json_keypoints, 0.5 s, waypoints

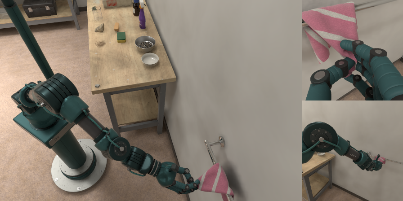R 899 59 982, 91 23 -34, 24 -97 0, 0, tips 0 -6 142, 35 -11 141, 12 5 148, -12 6 147, -35 -11 141. Camera 885 -207 1799, -33 51 -79, 84 54 0
{"arm": {"points": [789.3, 31.3, 1023.1, 896.4, 68.4, 982.4, 901.3, 49.0, 982.5], "thumb": [0.0, -5.6, 141.9], "index": [34.5, -10.9, 140.9], "middle": [11.5, 5.0, 148.0], "ring": [-11.5, 6.0, 146.6], "little": [-34.5, -11.1, 141.1]}}

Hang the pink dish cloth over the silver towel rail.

{"arm": {"points": [813.0, 56.1, 985.8, 920.1, 93.2, 945.1, 925.0, 73.4, 945.2], "thumb": [0.0, 16.0, 127.9], "index": [34.5, -12.0, 140.3], "middle": [11.5, -11.1, 139.9], "ring": [-11.5, -6.8, 140.3], "little": [-34.5, -11.4, 140.8]}}
